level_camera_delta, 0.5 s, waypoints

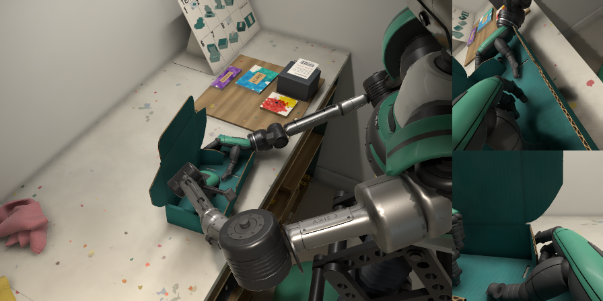R -22 898 850, -58 60 -56, -82 -42 40, 56, tips 49 2 121, 22 101 126, 7 44 74, -10 40 66, -20 40 58. L -25 890 708, -2 100 -1, -36 -2 -93, 46, tips 15 -4 124, 15 -87 124, 6 -43 74, -10 -40 66, -21 -39 60. Base. Camera 906, 2 70 72, 100 -2 0

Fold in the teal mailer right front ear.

R502487496490497476506t485495503i498501500r500500500l499500500 L499518499499500500501t498499500i499496501m500500500r500500500l501500500 B500500500
